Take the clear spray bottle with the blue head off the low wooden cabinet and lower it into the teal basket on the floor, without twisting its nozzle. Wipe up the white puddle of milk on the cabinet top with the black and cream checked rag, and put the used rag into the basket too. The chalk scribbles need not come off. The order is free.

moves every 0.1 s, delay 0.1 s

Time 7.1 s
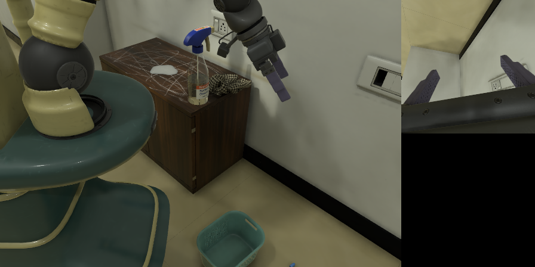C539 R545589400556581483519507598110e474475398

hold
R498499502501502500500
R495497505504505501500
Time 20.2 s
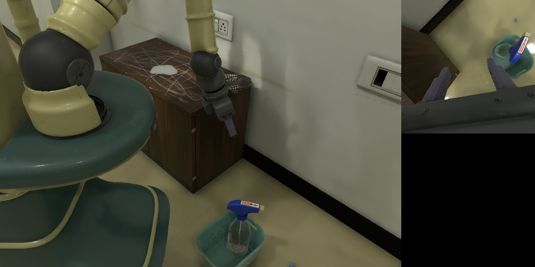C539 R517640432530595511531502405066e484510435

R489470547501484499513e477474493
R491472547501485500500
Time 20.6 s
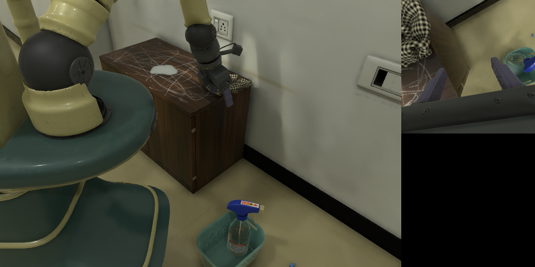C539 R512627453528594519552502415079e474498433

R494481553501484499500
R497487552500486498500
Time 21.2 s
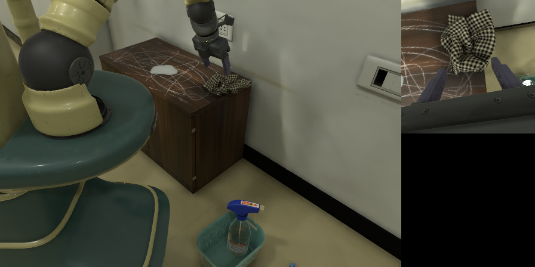C539 R511621486524593527576500435079e474500434

R502501506501499500500
hold
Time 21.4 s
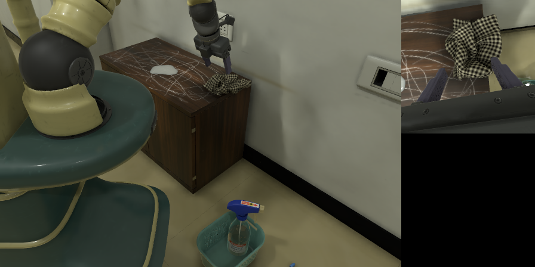C539 R511621487524593528576500435079e475501434

hold
R502509502500502500500
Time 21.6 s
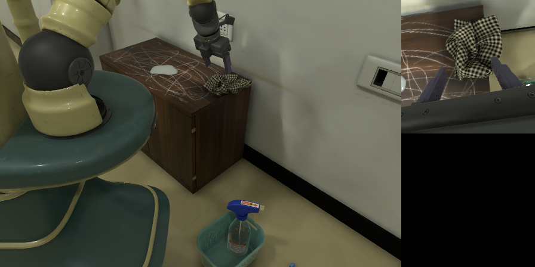C539 R511621487524593528576500435079e475501434

R503519504500503500500
R505528507500502500500
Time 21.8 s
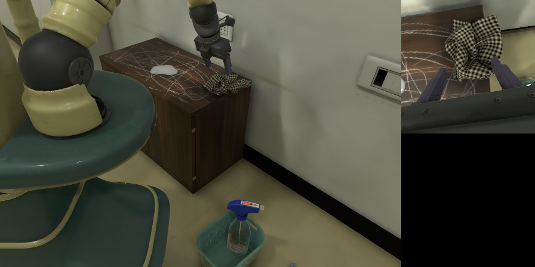C539 R512624488524593528575500434079e475502435

R506529508500502500500
R507526507
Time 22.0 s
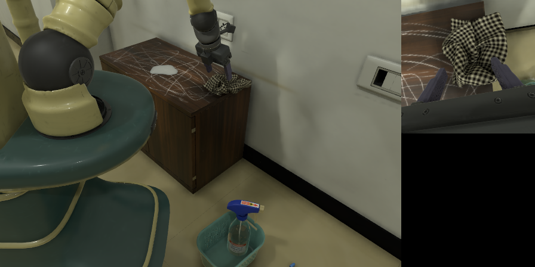C539 R513630489524593527574500433079e475507439

R505519505
R503511503
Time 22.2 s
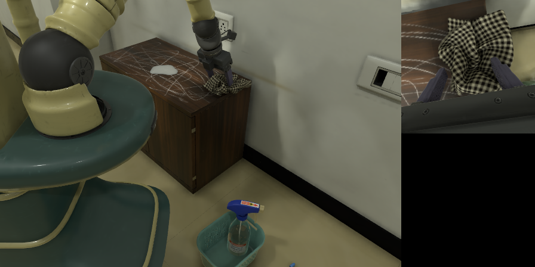C539 R514635491525593527574500432079e477513441

R501505501500500500460
R501501501500500500490
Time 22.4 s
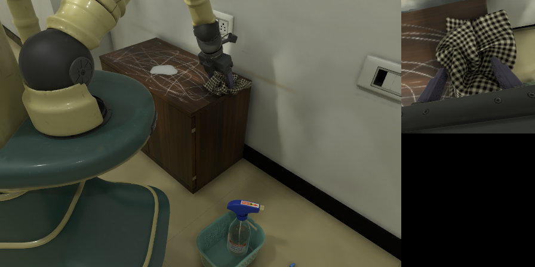C539 R515638491525593527574500432074e477515443

R501502501500500500490
R500502500500500500490
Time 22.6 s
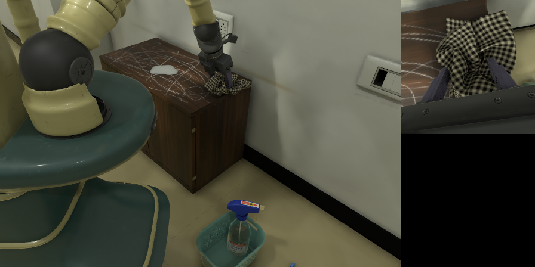C539 R515638492525593527574500432064e478516443

R500500500500500500490
R500499500500500500490
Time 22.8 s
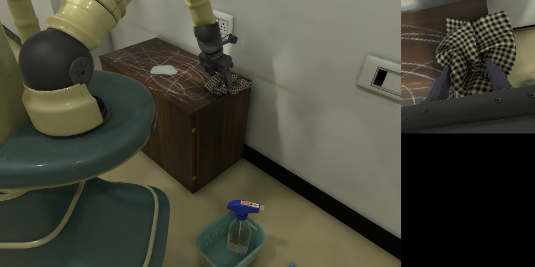C539 R515638492525593527573500432053e478516443

R500500500500500500490
R500500499500500500490
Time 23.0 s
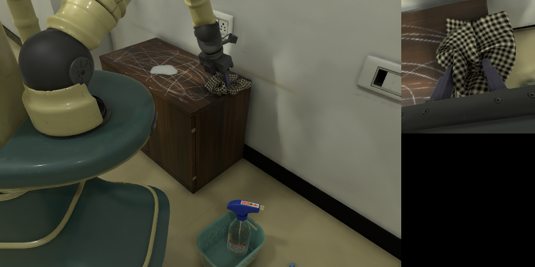C539 R515638492525593527574500432043e478516443

R500500500500500500490
R500499500500500499490
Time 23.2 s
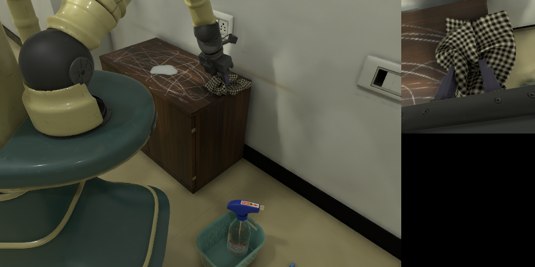C539 R515638492525593527574500432033e478516443

R499500500500500500490
R499500500500500500490
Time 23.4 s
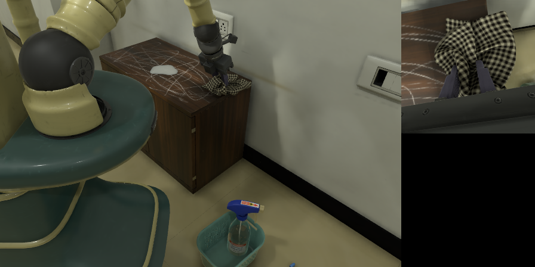C539 R515638492525593527573500432023e477516443

R500499500500500500490
R496493503500500500490
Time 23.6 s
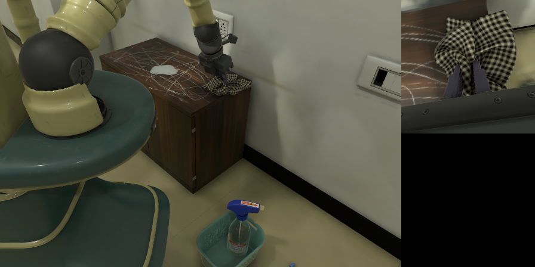C539 R515638492525593527573500432013e477516443

R494486505500500500493
R490480508
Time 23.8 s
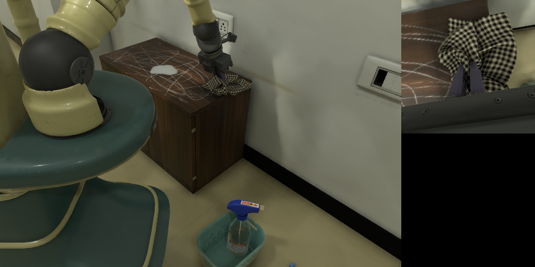C539 R514636492525593527573500432005e477515443

R488476509
R487475509
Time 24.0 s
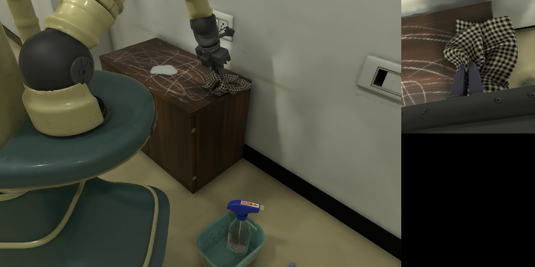C539 R512632494525593527574500432005e475512442

R489477509
R493486505
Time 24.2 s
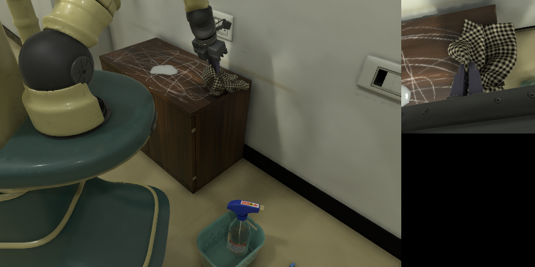C539 R509627496525593527573500432005e472509441

hold
hold
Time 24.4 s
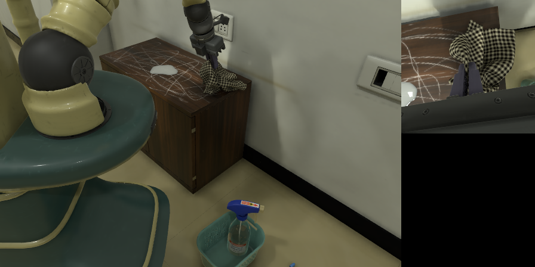C539 R508624497525593527574500432005e471506441

hold
hold
